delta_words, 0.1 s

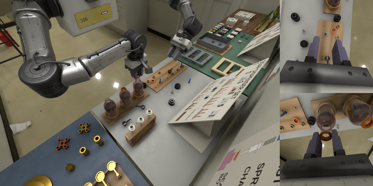R -29 436 472, 0 100 0, -73 0 -69, 25. L 165 426 596, -54 71 -45, -64 0 77, 32. Base. Camera 608, -3 78 63, 100 3 0

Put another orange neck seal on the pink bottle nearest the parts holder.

R left 1 down 6 away 1 close 25 L right 0 B500500500
